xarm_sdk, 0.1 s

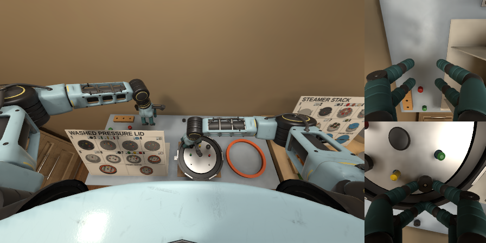R 351 -43 87, 8 3 -100, -33 94 0, 18, tips 18 -17 129, 19 17 130, -19 4 126, -19 -5 126. L 460 171 156, 0 0 -100, -100 3 0, 34, tips 18 25 131, 19 -25 131, -19 -25 131, -19 25 131. Base. Head 0 60. Camera 121 1 730, 49 0 -87, 0 -100 0
right.set_servo_cartesian([351.3, -43.4, 87.1, 179.9, 4.8, -160.8])
right.set_gripper_position(137)
right.move_thumb(18.0, -16.7, 129.3)
right.move_index(18.6, 17.5, 130.0)
right.move_middle(-18.6, 4.4, 125.6)
right.move_ring(-18.6, -5.3, 126.0)
left.set_servo_cartesian([459.5, 171.0, 156.2, -180.0, 0.1, -91.7])
left.set_gripper_position(260)
left.move_thumb(18.3, 25.3, 130.9)
left.move_index(18.6, -25.0, 131.2)
left.move_middle(-18.6, -24.5, 130.8)
left.move_ring(-18.6, 24.7, 130.9)
base.move(0.0, 0.0, 0.0)
head.move(0.0, 60.3)

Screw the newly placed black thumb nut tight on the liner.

right.set_servo_cartesian([351.4, -44.9, 87.7, 179.9, 4.7, -164.8])
right.set_gripper_position(23)
right.move_thumb(19.0, 9.3, 116.2)
right.move_index(18.1, -23.2, 102.7)
right.move_middle(-18.6, -21.1, 107.3)
right.move_ring(-18.6, 20.7, 107.1)
left.set_servo_cartesian([459.4, 170.9, 156.3, -180.0, 0.2, -91.7])
left.set_gripper_position(258)
left.move_thumb(18.3, 26.0, 131.0)
left.move_index(18.6, -24.9, 131.3)
left.move_middle(-18.6, -24.2, 131.2)
left.move_ring(-18.6, 24.5, 131.0)
